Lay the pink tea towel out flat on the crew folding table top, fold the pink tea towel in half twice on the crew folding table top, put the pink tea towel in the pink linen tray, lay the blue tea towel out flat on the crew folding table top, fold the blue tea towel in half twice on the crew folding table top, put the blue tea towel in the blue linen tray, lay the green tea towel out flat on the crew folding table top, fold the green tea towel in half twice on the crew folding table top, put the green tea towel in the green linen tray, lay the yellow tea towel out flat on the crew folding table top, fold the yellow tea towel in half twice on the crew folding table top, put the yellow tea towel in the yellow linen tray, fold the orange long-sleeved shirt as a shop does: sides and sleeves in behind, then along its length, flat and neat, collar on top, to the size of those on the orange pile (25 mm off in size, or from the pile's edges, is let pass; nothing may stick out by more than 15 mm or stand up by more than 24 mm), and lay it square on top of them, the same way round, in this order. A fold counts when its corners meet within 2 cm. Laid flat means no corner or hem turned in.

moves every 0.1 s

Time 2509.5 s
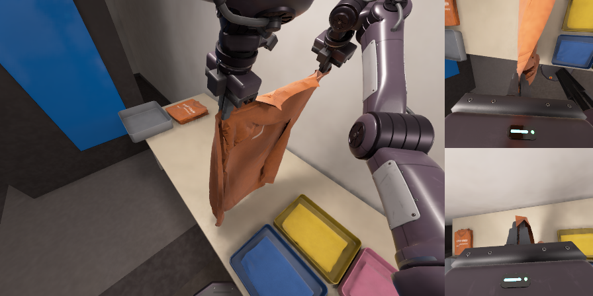C545 R593553408527583548559525423003e577547307 L501553336487597523558526423003e451484269 E500545

hold
hold
hold
hold
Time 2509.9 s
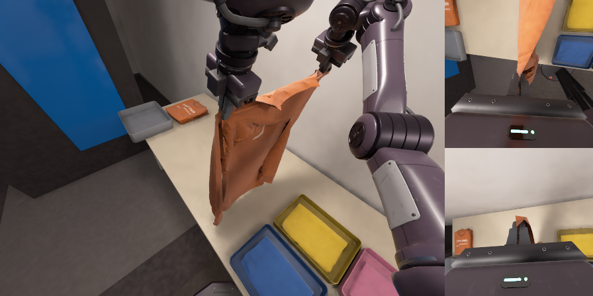C545 R593553408527583548559525423003e577547307 L501553336487597523558526423003e451484269 E500545

hold
hold
hold
hold
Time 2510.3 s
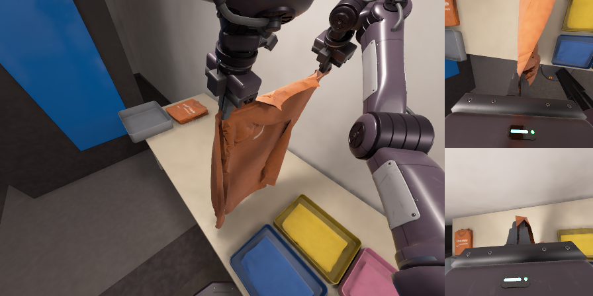C545 R593553408527583548559525423003e577547307 L501553336487597523558526423003e451484269 E500545

hold
hold
hold
hold
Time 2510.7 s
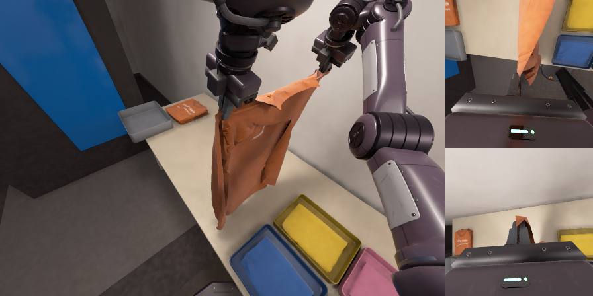C545 R593553408527583548559525423003e577547307 L501553336487597523558526423003e451484269 E500545

hold
hold
hold
hold
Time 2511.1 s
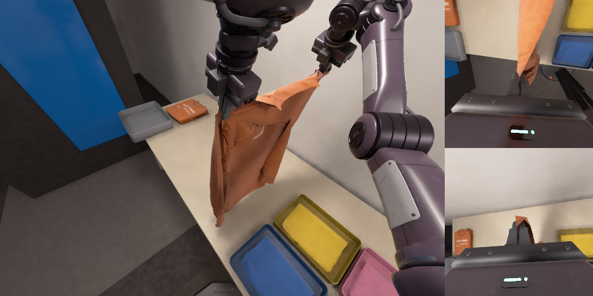C545 R593553408527583548559525423003e577547307 L501553336487597523558526423003e451484269 E500545

hold
hold
hold
hold
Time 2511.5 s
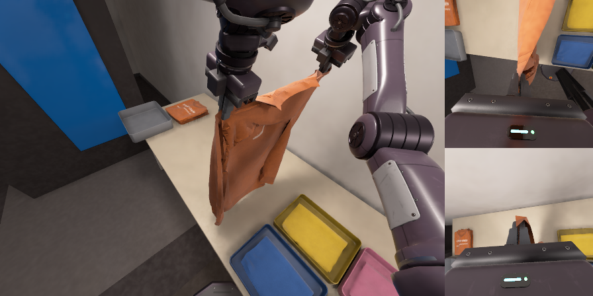C545 R593553408527583548559525423003e577547307 L501553336487597523558526423003e451484269 E500545

hold
hold
hold
hold
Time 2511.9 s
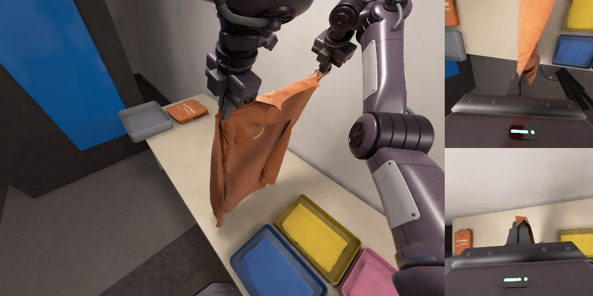C545 R593553408527583548559525423003e577547307 L501553336487597523558526423003e451484269 E500545

hold
R500501497 L497502498
R499505498 L497507498
R498513499 L496514499
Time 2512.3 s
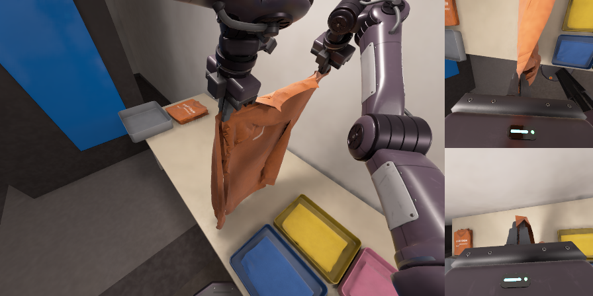C545 R593555408527583548559525423003e577548308 L501556336487596523558526423003e450484270 E500545

R498520501 L495521500
R497525502 L494527502
R496526503 L494529503
R496527503 L493529504
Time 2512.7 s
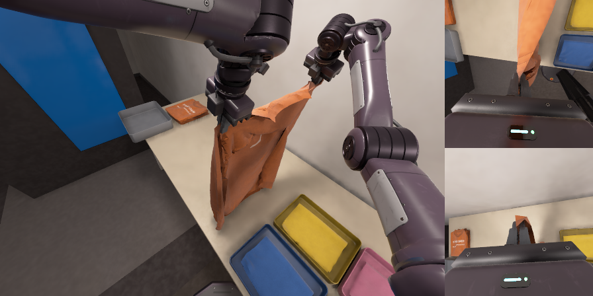C545 R591565410527583548559525423003e578555307 L500566338487597522558526423003e448488276 E500545

R496526504 L492528504e498510514
R496526504 L492528505e500510513
R496526503 L492526505
R495526503 L491525505
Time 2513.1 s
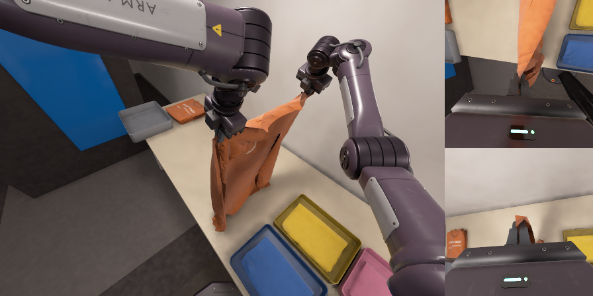C545 R589579413527583548559525423003e578561306 L497579341486597522558526423003e446491281 E500545

R495523503 L491524504
R496516502 L493517502
R498507500 L495510500
R500502498 L496504498
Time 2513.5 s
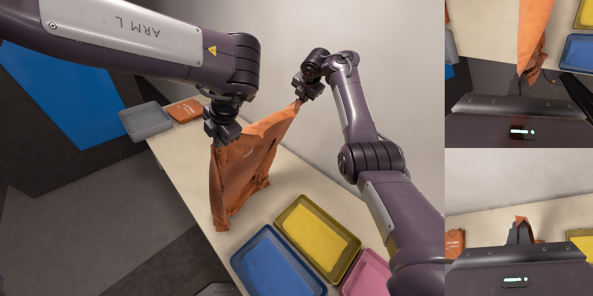C545 R588586414527583548559525423003e579564305 L496586343487597522558526423003e445494284 E500545

hold
hold
hold
hold
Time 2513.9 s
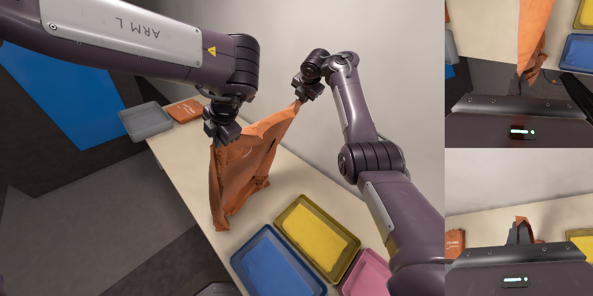C545 R588586414527583548559525424003e578564306 L496585343487596523558526423003e445495285 E500545

B501501500
B506505500
B515511499
B524518498
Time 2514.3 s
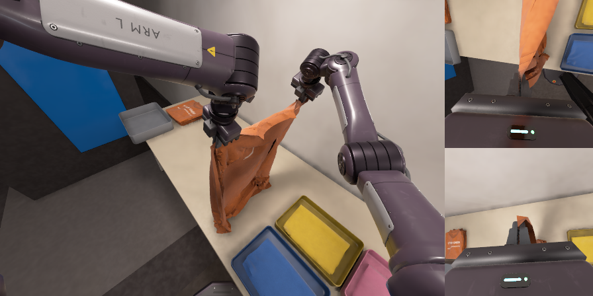C545 R587585415527583549559525424003e577564308 L495585344486596523558527423003e444495287 E500545

B531524498
B536527498
B538528498
L498499496 B536527498
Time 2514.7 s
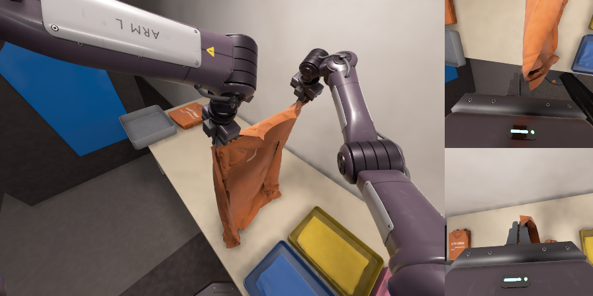C545 R588586415527583548560524423003e580563303 L495586343487597522558526423003e447495282 E500545

B531524498
B525519498
B517513499
B508506500
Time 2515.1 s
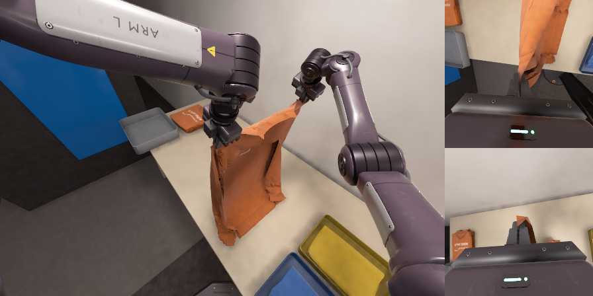C545 R588586414528583548559525423003e580564304 L496586342487597522558526423003e446494283 E500545

hold
hold
hold
R500498499500500500500
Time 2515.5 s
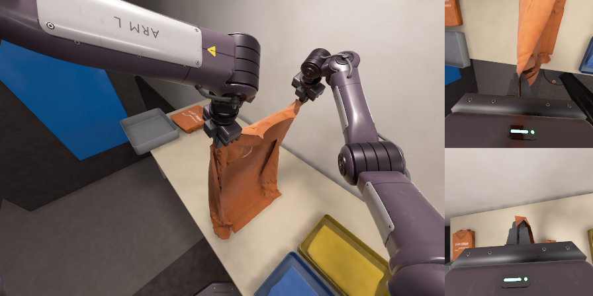C545 R588586414527583548559525423003e578564306 L496585343487596523558526423003e444494285 E500545

hold
hold
hold
hold
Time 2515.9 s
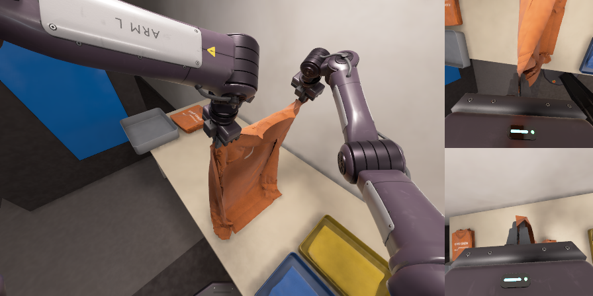C545 R588586414527584548559524423003e578563306 L496586343487597522558526423003e445495285 E500545

hold
R500498496 L499499497500500500500
R499498497
L497500499
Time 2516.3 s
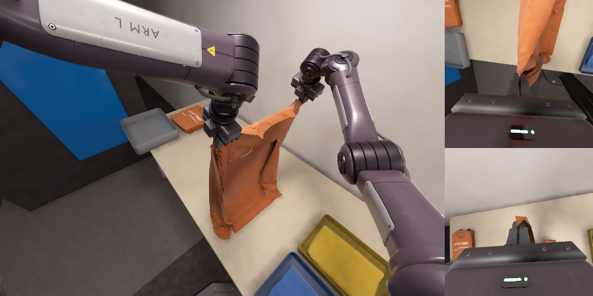C545 R588586414527584548559525423003e578564306 L496585343487597523558526422003e445495285 E500545

R499500498 L497502498
R499504497 L497505497
R500511497 L498512497
R500518497 L498521497
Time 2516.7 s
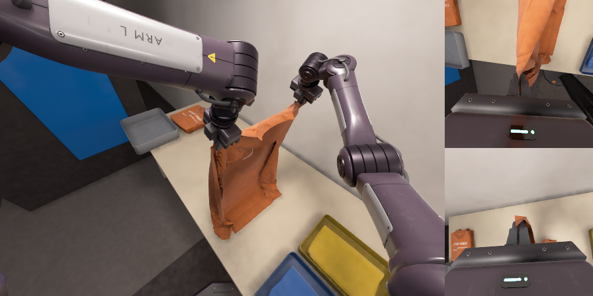C545 R587590414527584548559525423003e579565306 L496589343487597523558526422003e445496286 E500545

R501525498 L498527497
R501528498 L497529498
R500529499 L497530499e505514512
R499529499 L497531498e507514512
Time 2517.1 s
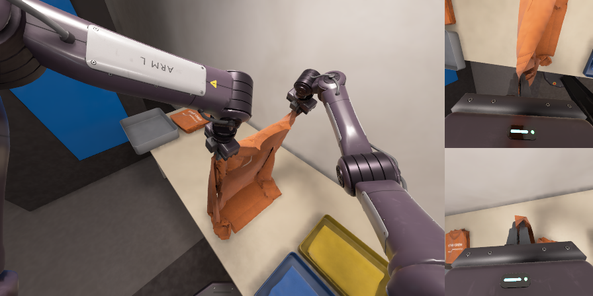C545 R587603414527584548559524423003e580571303 L496602343487597522558526422003e446501291 E500545

R500528498 L497531496
R500528497 L497530496
R501527497 L497529497
R501525498 L498527498
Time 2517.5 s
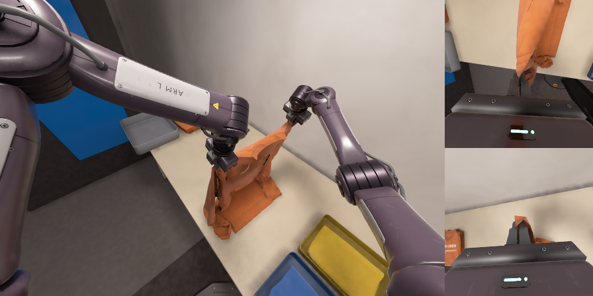C545 R587615414527584548559525423003e581576301 L496615343487597523558526422003e447507296 E500545

R501519499 L498521498
R500512498 L497514498
R500504498 L497507498
hold
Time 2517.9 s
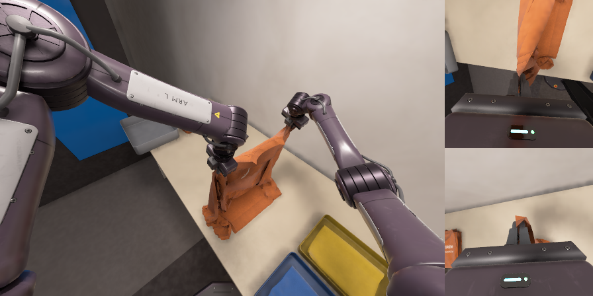C545 R587621414527584548559524423003e581578300 L496620343487597523558526422003e448511298 E500545

hold
hold
hold
hold
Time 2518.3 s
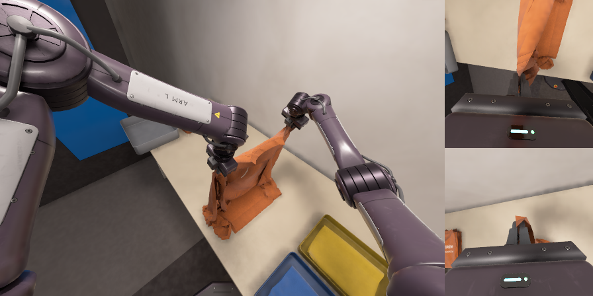C545 R587621414527584548559525423003e581578301 L496620344487597523558526422003e448511299 E500545

hold
hold
hold
hold
hold
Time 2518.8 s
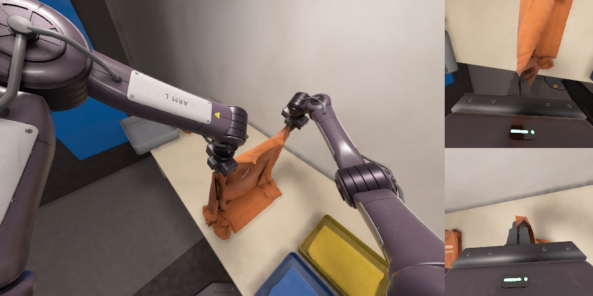C545 R587621414527584548559525423003e581578301 L496620343487597523558526422003e449511299 E500545

hold
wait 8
B504503500
B512508500
B520515500
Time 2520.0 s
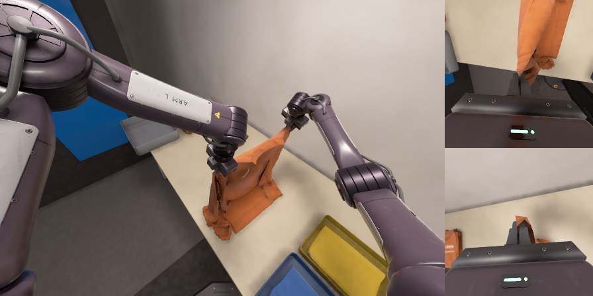C545 R587621415527584548559525423003e580578303 L496620344487596523557526422003e447511301 E500545

B528521500
R496499503500500499500 B534525500
B538527499
L492503504 B538528500
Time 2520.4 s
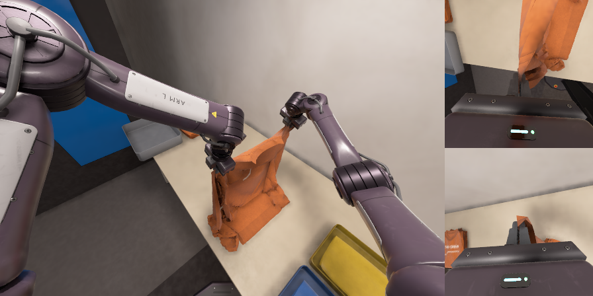C544 R585620416527584548560525424003e575577307 L493620346487596523557526423003e442512305 E500545

B537528500
B534525500
B529521499
B522516499
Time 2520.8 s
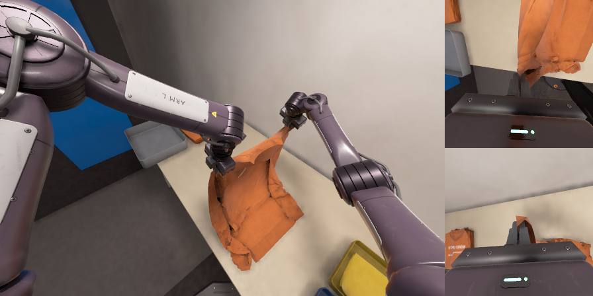C545 R585621416527584548560524424003e578577303 L494621345487597522558526422003e446512300 E500545

R503498498 B513510500
B505504500
hold
hold
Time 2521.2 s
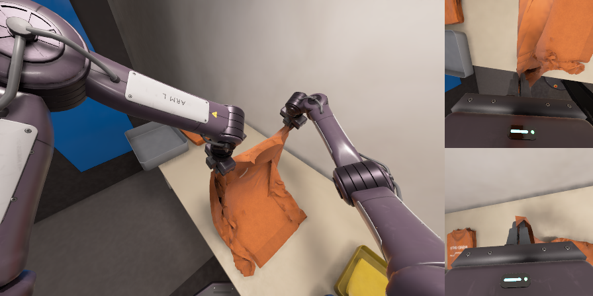C545 R585621416527584548560524424003e578577303 L494621345487597522558526422003e446512300 E500545

hold
hold
hold
hold
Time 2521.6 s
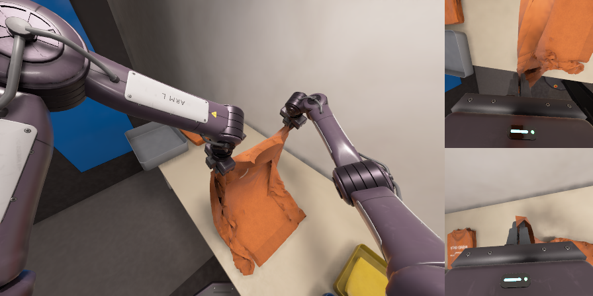C545 R585621416527584548560524424003e578577304 L494620345487597523558526422003e445512301 E500545

hold
hold
R499499499500500500500 L499500499500500500500
hold
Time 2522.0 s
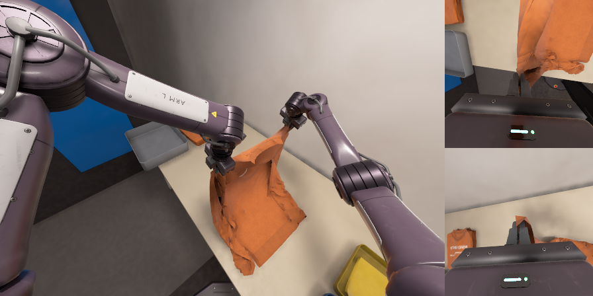C545 R585621416527584547560524424003e577577304 L494620345487597523557526422003e445512301 E500545

R499503500e503504499 L497505500e506505500
R500511500e503512499 L497513499e506513500
R500519500e503519499 L498520499e507520500
R501524501e503522499 L498525499e507524501
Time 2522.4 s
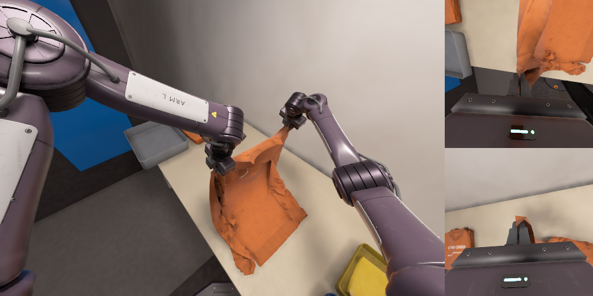C545 R585621416527584547560524424003e578579304 L494621345488597523557526422003e445513301 E500545

R501526501e503522498 L498528499e507526502
R500523500e503521499 L498525499e506524502
R500519500e503520499 L498521499e506522501
R500517500e503519499 L497520499e506521500
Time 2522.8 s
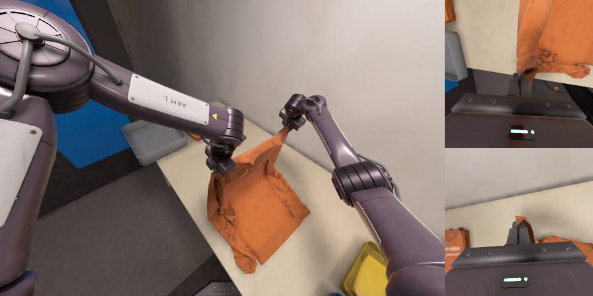C545 R585623416527584547560524424003e577578303 L494622345487597523557526422003e446513302 E500545

R500517500e503519499 L497520499e506520500
R501517501e503519499 L498519499e506520500
R501514501e503518500 L498515499e505518498
R500507500e503511500 L498509498e505511498
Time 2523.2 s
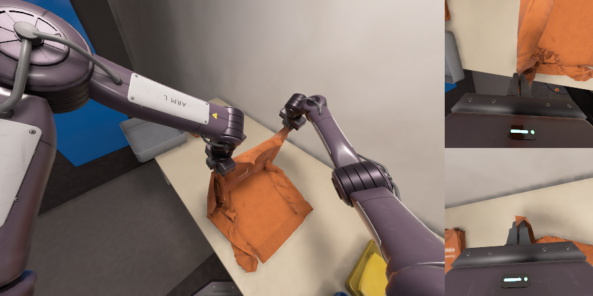C545 R585622416527584547560524424003e578578304 L494621346487597523557526422003e446512301 E500545

R500500500
hold
hold
hold
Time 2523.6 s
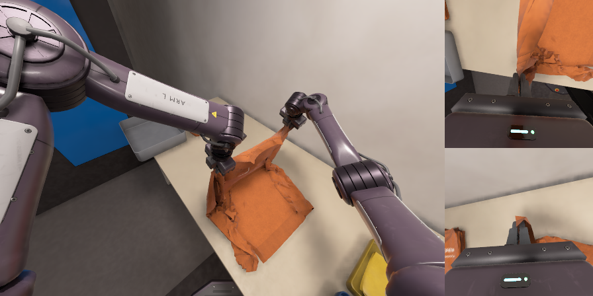C545 R585621416527584547560524424003e578577304 L494620345487597523557526422003e445512301 E500545

L498501500
hold
B506504500
B515512500
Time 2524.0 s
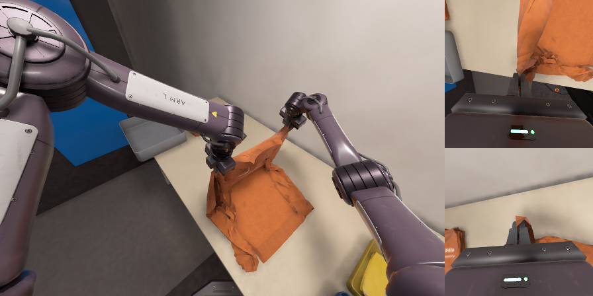C545 R585621416527584547560524424003e577577304 L494620345487597523557526422003e445512302 E500545

B525520500
B532526500
B537530503
B535528501
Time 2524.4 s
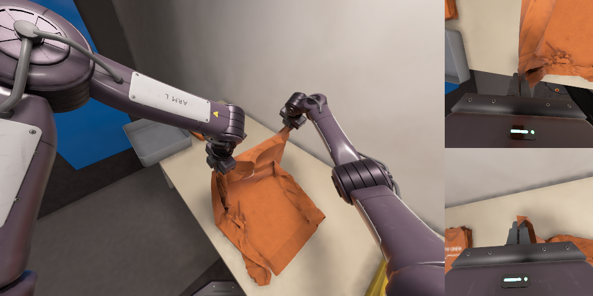C544 R586620417527584548560524424003e580577307 L496620347488597523558526422003e449513304 E500545

B530523499
B523516497
B511508499
hold
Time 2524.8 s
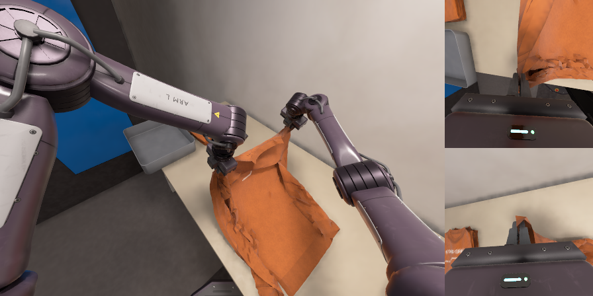C545 R586622415527584547560524424003e580577302 L496621345488597522557525422003e448512300 E500545

hold
hold
hold
hold
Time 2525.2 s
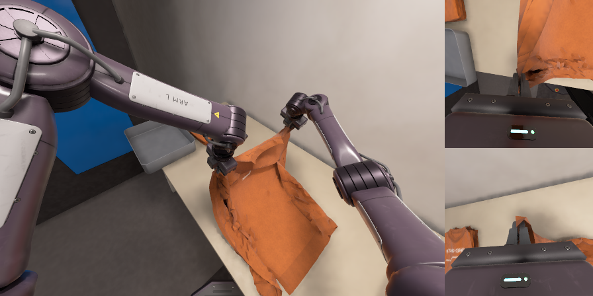C545 R586621416527584547560524424003e578578304 L495621346487597523557526422003e447513302 E500545

hold
hold
hold
hold
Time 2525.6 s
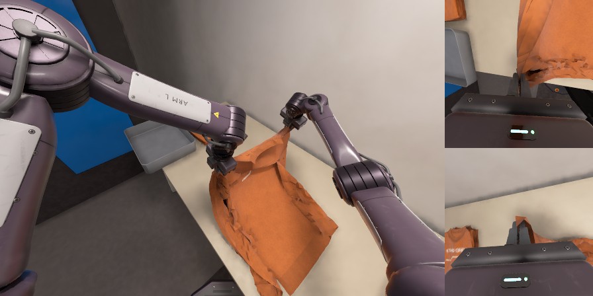C545 R586621416527584547560524424003e579578304 L495621345487597523557526422003e448513301 E500545

R499500500500500500500 L499501500500500500500
hold
R499504501e501503500 L498505500e502504500
R500511501e502511500 L498512500e502511500
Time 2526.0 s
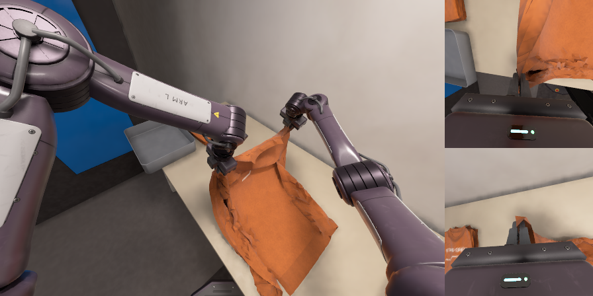C545 R586621416526584547560524424003e579578304 L496621346488597523557526422003e448513301 E500545

R500518501e502518499 L498520500e503519500
R501524501e502522499 L498526500e503523501
R500527501e502522499 L498528500e503525502
R500525500e502522499 L498526499e503523501
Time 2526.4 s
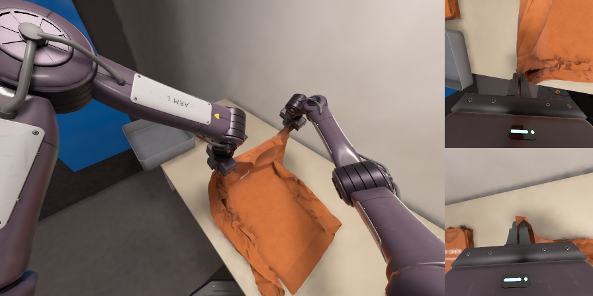C545 R585622416526584547560524424003e579579304 L495622346488597523557526422003e448515302 E500545

R500521500e502521499 L498524499e503521500
R501519501e502520500 L498521499e502520500
R501519501e501519500 L498520499e502520500
R500518501e502519500 L498520499e502520500
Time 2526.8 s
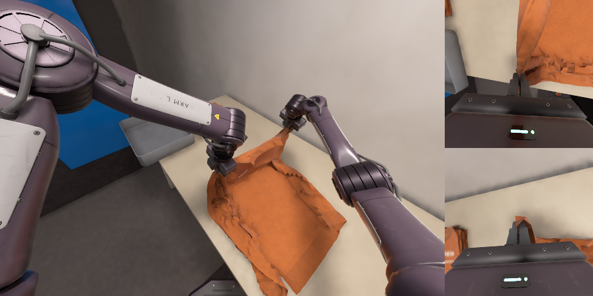C545 R586623416527584547560524424003e579579304 L495622346488597523557526422003e448514302 E500545

R500514501e502518500 L498517499e502518498
R500507501e502512500 Le502510498
L499503499
hold
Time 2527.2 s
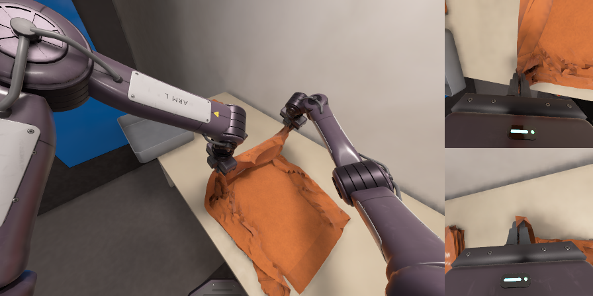C545 R585621416526584547560524424003e579578304 L495620346488597523557526422003e448512301 E500545

hold
L498502500
hold
hold
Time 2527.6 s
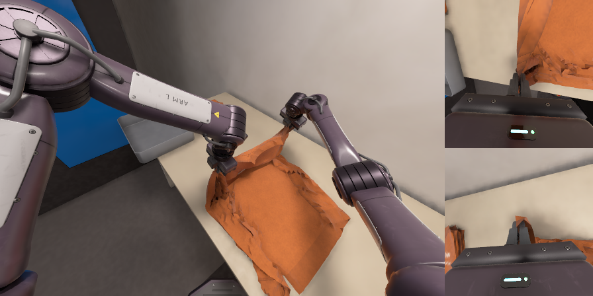C545 R585621416527584547560524424003e579578304 L496621346488597523557526422003e448512301 E500545

hold
hold
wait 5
B503502500
B510508500
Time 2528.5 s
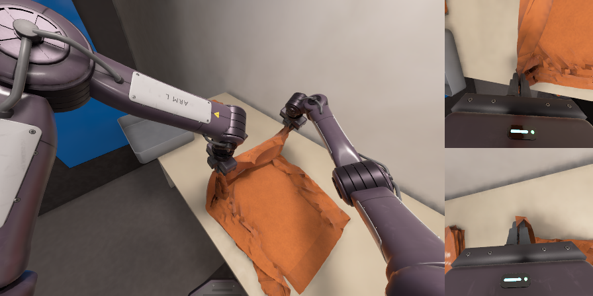C545 R585621416526584547560524424003e579578304 L495620346487596523557526422003e448513301 E500545

B521516500
B530523500
B535527501
B535527501
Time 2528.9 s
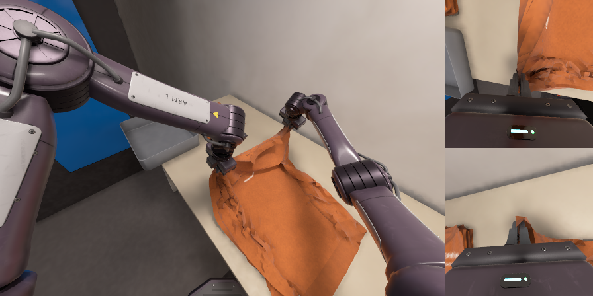C545 R585622416527584547560524424003e580577302 L495621346488597523557526422003e449513299 E500545

B531523500
B524518499
B512509500
hold
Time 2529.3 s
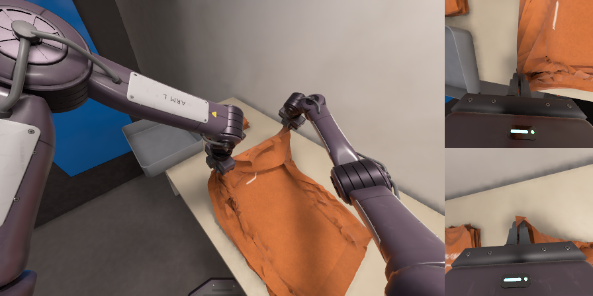C545 R584622416527584547560523424003e577577304 L494621346488597523557525422003e446513302 E500545

hold
hold
R501501502
hold
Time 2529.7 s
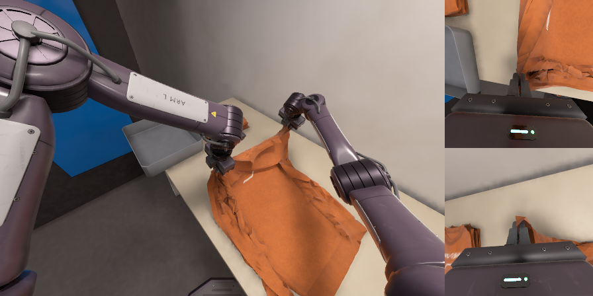C544 R583621417526584547560524424003e575577307 L493620347487596523557526422003e444513304 E500545

hold
hold
hold
hold
